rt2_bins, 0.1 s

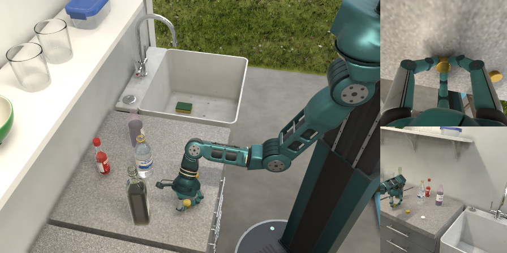R 439 -228 17, 0 0 -100, -85 -53 0, 26, tips 0 -21 151, 17 10 151, -19 11 152. Camera 798 384 1120, -37 -60 -71, -85 53 -1

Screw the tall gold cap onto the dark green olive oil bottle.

0 129 129 135 126 125 128 236 128 128 128 127 128 128 128 127 128
